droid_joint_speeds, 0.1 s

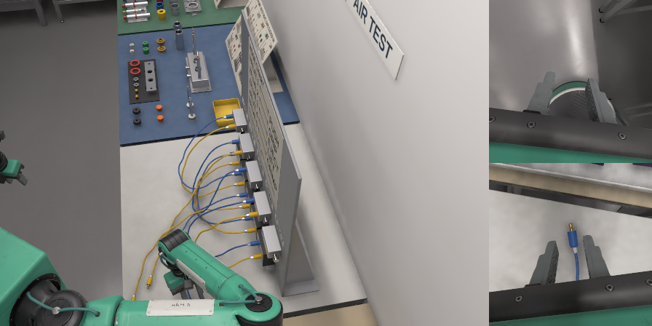R joints 95 64 -121 132 -104 90 11, 356 -354 65, -18 -32 -93, -86 51 -1, 32. L joints 98 82 -105 143 70 -83 83, 394 347 163, 25 9 -96, 34 -94 1, 40. Torso joints 673. Base. Camera -95 -759 1355, 58 31 -76, 47 -88 0

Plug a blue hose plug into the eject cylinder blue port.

[-0.07, 0.00, -0.02, -0.05, -0.04, -0.07, -0.03, 0.68, 0.00, 0.00, 0.00, 0.00, 0.00, 0.00, 0.00, 0.64, 0.000, 0.000, 0.000, 0.00]
